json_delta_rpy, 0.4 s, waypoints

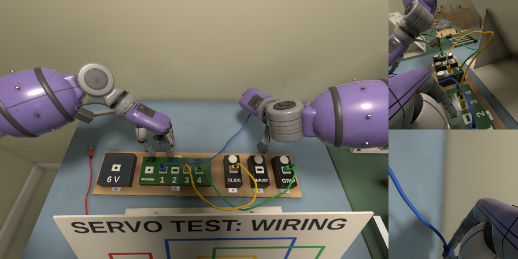R 498 -205 883, 46 -49 -74, 72 69 -1, 5, tips 15 32 124, 15 61 126, 7 45 65, -10 42 58. L 326 90 908, -40 -8 -91, -1 100 -8, 14, tips 15 -26 124, 15 -67 125, 7 -43 74, -10 -40 66. Base. Head 0 59. Camera 137 0 1340, 52 0 -86, 0 -100 0

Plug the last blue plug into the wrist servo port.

{"right": {"position": {"x": -17.6, "y": 1.3, "z": 63.5}, "rotation": {"roll": 6.2, "pitch": 12.4, "yaw": 5.8}, "grip": 0.00, "thumb": {"thumb_x": 1.0, "thumb_y": 8.5, "thumb_z": -2.5}, "index": {"index_x": 1.3, "index_y": -8.0, "index_z": -2.5}, "middle": {"middle_x": 0.0, "middle_y": 0.1, "middle_z": 0.0}, "ring": {"ring_x": 0.0, "ring_y": -0.2, "ring_z": -0.1}}, "left": {"position": {"x": -0.2, "y": 0.0, "z": 0.1}, "thumb": {"thumb_x": -0.1, "thumb_y": 0.7, "thumb_z": 0.0}, "index": {"index_x": 0.0, "index_y": 0.2, "index_z": 0.1}, "middle": {"middle_x": -0.1, "middle_y": -0.2, "middle_z": -0.4}, "ring": {"ring_x": 0.0, "ring_y": 0.0, "ring_z": 0.1}}, "base": {"forward": -0.1, "left": 0.0, "turn_left": 0.0}}
